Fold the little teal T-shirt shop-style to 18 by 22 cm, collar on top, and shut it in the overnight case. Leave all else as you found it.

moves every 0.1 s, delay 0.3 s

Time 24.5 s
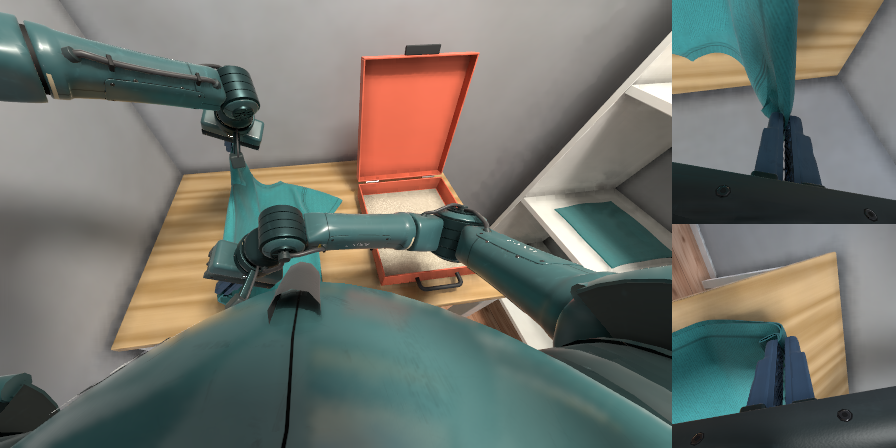C554 R440607288434574491426433490004e550583305 L431586370453577544412453487004e409514295

R489515497 L490515498499500504500e492517500
R489514499500500501500 L489514499
R488513499 L491514499499501502500
R489513498 L493513499499502502500
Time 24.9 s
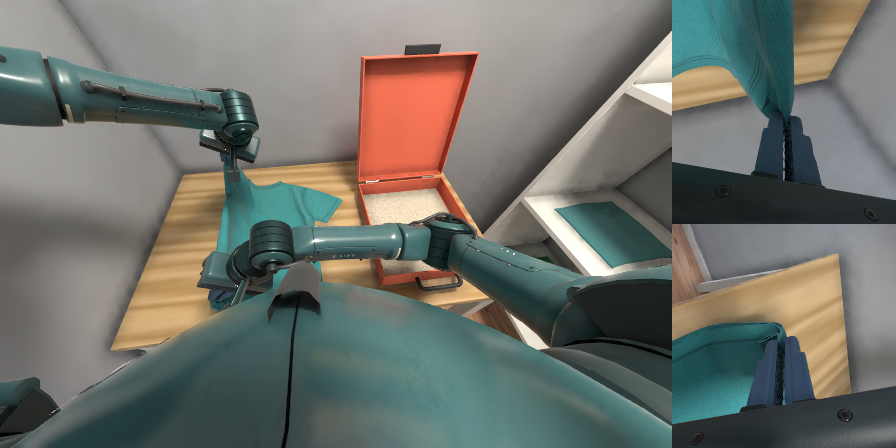C554 R435613287433573491427432490004e546586302 L426592369448574542416447488004e407520295

R489513498 L496513498499503501500
R490512498 L498514498498504500500
R492510498 L502513500498504500500
R495509498 L506512501498504500500
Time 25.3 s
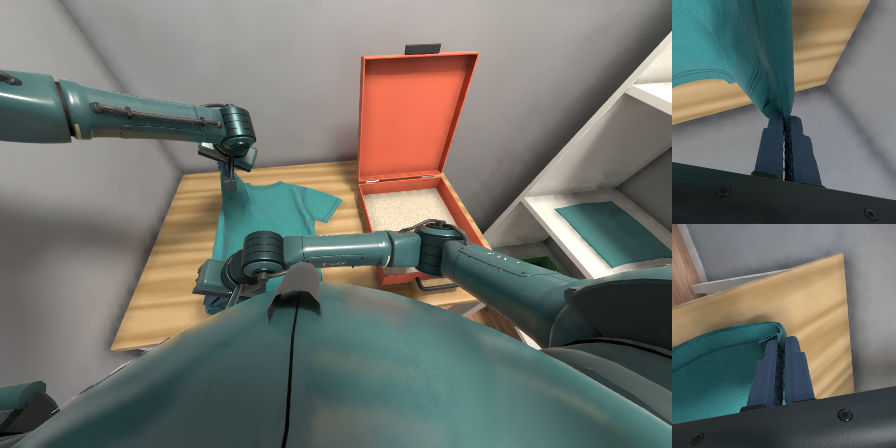C554 R430619286432573491428432490004e542588300 L422598368447573543417445490004e405523295

R498509499500500499500 L512512501497505497500
R501509500501500497500 L517514502497507494500
R503508501501500495500 L521516503497508490500
R504506501501500494500 L523519503496508487500e496510499
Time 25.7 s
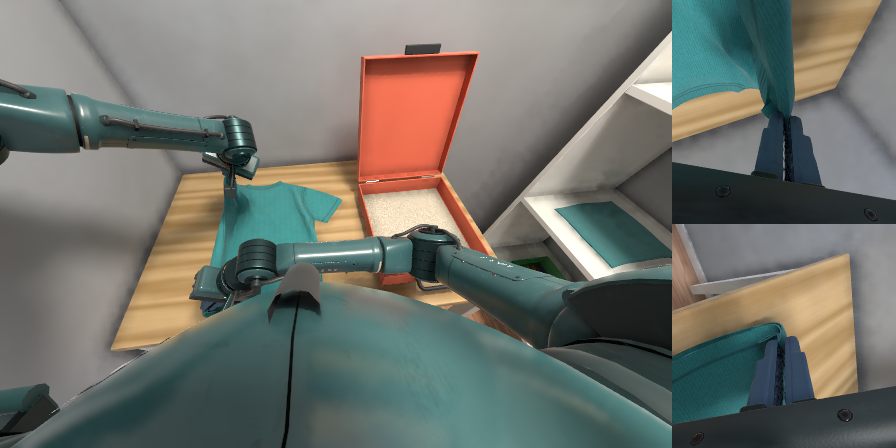C554 R428623285433574491427432490004e540589299 L426604369452576543415447499004e406526296

R504505501501500494500 L521519503496507485500e496509499
R504505501501500493500 L519521503496506485500
R503504501500500493500 L516521503496505487500
R503504501500500494500 L515520502496504488500
